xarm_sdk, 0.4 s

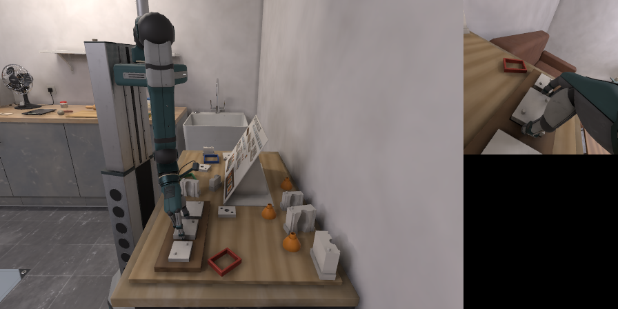R 350 -379 47, 29 5 -96, 23 -97 2, 50, tips 16 1 125, 15 88 125, 6 45 63. Base. Camera 626 -952 528, -21 91 -36, 97 24 2
arm.set_servo_cartesian([349.7, -378.9, 47.1, 178.8, -17.1, 13.5])
arm.set_gripper_position(443)
arm.move_thumb(15.9, 1.3, 124.7)
arm.move_index(15.4, 88.0, 125.4)
arm.move_middle(6.4, 44.5, 63.1)
base.move(0.0, 0.0, 0.0)

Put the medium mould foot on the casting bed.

arm.set_servo_cartesian([349.8, -378.9, 50.0, 178.9, -17.3, 13.7])
arm.set_gripper_position(311)
arm.move_thumb(16.0, 27.3, 123.7)
arm.move_index(17.0, 63.3, 123.4)
arm.move_middle(6.3, 44.5, 63.6)
